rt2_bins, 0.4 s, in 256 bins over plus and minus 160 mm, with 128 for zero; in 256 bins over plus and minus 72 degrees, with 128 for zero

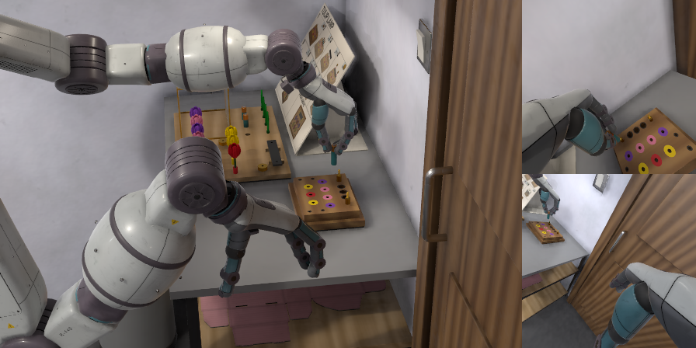R 469 -377 257, 0 0 -100, 100 0 0, 119, tips 21 -13 152, 30 130 154, 6 130 155. L 884 159 139, -3 4 -100, -92 38 4, 3, tips 22 -48 153, 34 -71 154, 9 -70 155. Base. Camera 8 -1395 1068, 36 80 -49, 90 -42 -3

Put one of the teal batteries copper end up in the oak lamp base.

0 128 128 128 128 128 128 0 128 128 128 128 128 128 128 128 128 131 111 105 128 127 122 255 128 128 128 128 128 128 128 128 128 128 128 128
